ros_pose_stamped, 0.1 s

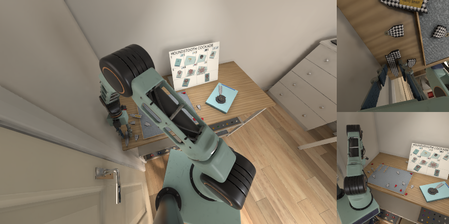R 170 472 27, -28 -11 -95, 36 -93 0, 40. Base. Camera -14 150 730, 50 11 -86, 22 -98 0
pose: {position: {x: 0.1701, y: 0.4724, z: 0.0272}, orientation: {x: 0.972, y: 0.180, z: -0.150, w: 0.028}}
gripper: {position: 0.0396}
base: {forward: 0.0000, left: 0.0000, turn_left: 0.000}

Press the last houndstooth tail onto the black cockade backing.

pose: {position: {x: 0.1703, y: 0.4725, z: 0.0270}, orientation: {x: 0.972, y: 0.180, z: -0.150, w: 0.028}}
gripper: {position: 0.0000}
base: {forward: -0.0001, left: -0.0002, turn_left: 0.000}
